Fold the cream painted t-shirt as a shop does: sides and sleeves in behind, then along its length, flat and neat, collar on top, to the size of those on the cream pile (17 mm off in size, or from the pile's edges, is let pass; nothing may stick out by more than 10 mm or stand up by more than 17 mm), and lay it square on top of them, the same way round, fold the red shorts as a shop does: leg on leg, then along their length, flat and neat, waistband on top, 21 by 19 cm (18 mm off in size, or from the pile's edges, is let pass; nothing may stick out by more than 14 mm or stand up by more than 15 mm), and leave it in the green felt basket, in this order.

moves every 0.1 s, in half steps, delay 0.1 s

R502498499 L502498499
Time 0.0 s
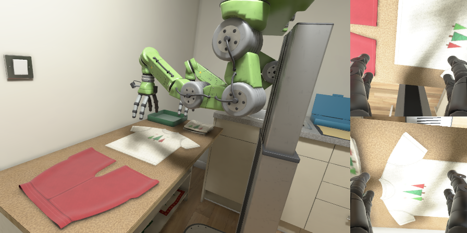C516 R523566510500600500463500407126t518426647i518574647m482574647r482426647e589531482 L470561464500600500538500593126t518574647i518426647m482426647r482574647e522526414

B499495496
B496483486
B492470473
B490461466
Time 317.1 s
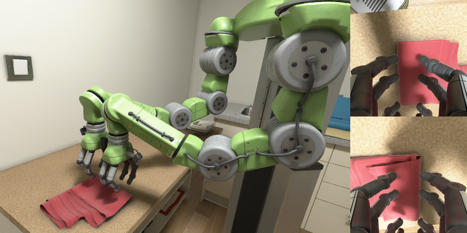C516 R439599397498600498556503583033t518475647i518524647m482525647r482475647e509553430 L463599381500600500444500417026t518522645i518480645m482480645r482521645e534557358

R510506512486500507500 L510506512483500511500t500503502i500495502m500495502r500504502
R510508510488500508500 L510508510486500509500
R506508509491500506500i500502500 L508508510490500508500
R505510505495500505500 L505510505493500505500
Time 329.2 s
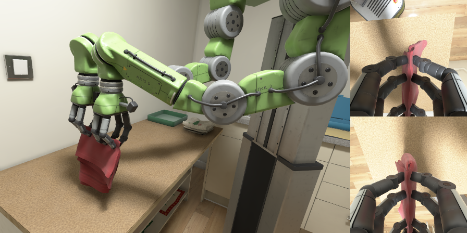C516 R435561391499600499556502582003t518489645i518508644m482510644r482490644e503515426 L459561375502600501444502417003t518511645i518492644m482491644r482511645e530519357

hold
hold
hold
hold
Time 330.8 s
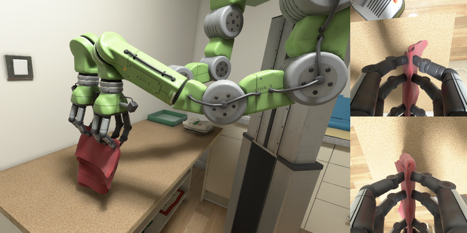C516 R435561391499600499556502582003t518489645i518508644m482510644r482490644e503515426 L459561375502600501444502417003t518511645i518492644m482491644r482510645e530519357

hold
hold
hold
hold
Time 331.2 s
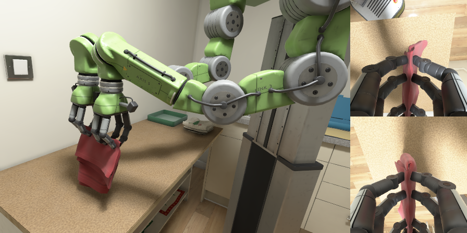C516 R435561391499600499556502582003t518489645i518508644m482510644r482490644e503514426 L459561375502600501444502417003t518511645i518492644m482491644r482510645e530519357

hold
hold
hold
hold
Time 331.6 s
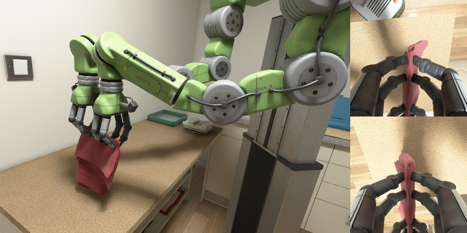C516 R435561391499600499556502582003t518489645i518508644m482510644r482490644e503514426 L459561375502600501444502417003t518511645i518492644m482491644r482510645e530519357

hold
hold
hold
Lm500527484
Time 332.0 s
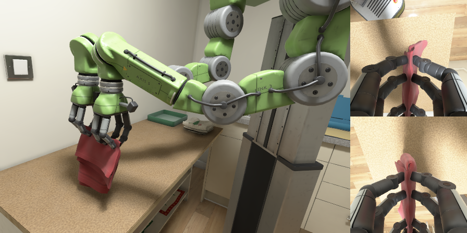C516 R435561391499600499556502582003t518489645i518508644m482510644r482490644e503514426 L459561375502600501444502417003t518511645i518492644m482491644r482510645e530519357

hold
hold
hold
hold
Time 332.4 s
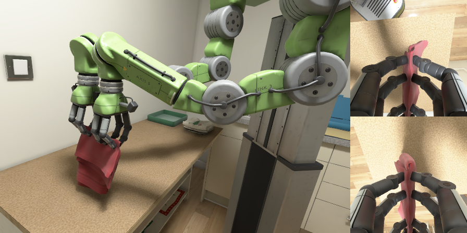C516 R435561391499600499556502582003t518489645i518508644m482510644r482490644e503514426 L459561375502600501444502417003t518511645i518492644m482491644r482510645e530519357

hold
hold
L502498498
R504498499500502500500 L501498494500502500500
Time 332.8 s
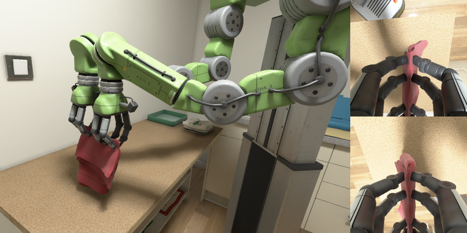C516 R435561391499600499556502582003t518489645i518508644m482510644r482490644e503514426 L459561375502600501444502417003t518511645i518492644m482491644r482510645e530519357

R505498495500504500500 L502498490500504500500
R504498493500506500500 L501498486500506500500
R504498489500508500500 L502500482500508500500
R507498487500512500500 L501500478500512500500
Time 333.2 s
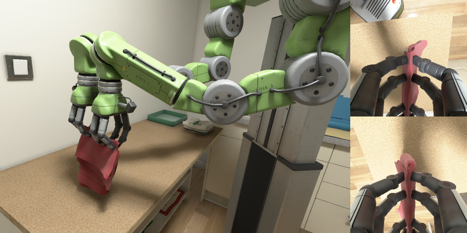C516 R435561390499600499560502580003t518489645i518508644m482510644r482490644e503515425 L458561372502600501441502420003t518511645i518492644m482491644r482510645e530519356

R508498483500514500500 L500498473498514500500
R508498481500516500500 L498498469498516500500
R511498478500518500500 L498498463500518500500
R511498476500520500500 L499500459500520500500
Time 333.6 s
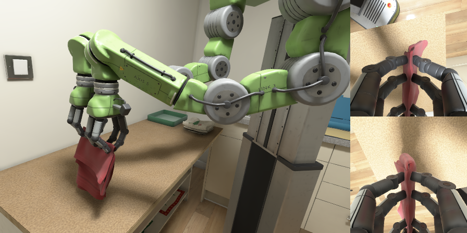C516 R437561386499600499568501573003t518489645i518508644m482510644r482490644e503515423 L458561366502600500432502427003t518511645i518492644m482491644r482510645e530518354

R512498472500522500500 L496498454500522500500
R513498468500524498500 L494498450498524500500
R514498464500526498500 L495498448498526500500
R516498465500528498500 L495500448498528502500
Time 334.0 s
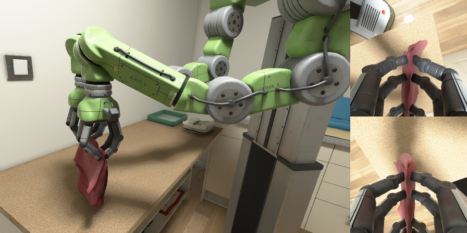C516 R439561379500600500580500560003t518489645i518508644m482509644r482490644e503515420 L456561356502600500421502439003t518511645i518492644m482491644r482510645e530517351

R516500463500528498500 L493500447498528502500
R516500463500528498500 L493498447498528500500
R516498463500528498500 L492498449498528500500
R518498463498528498500 L492498449498528500500
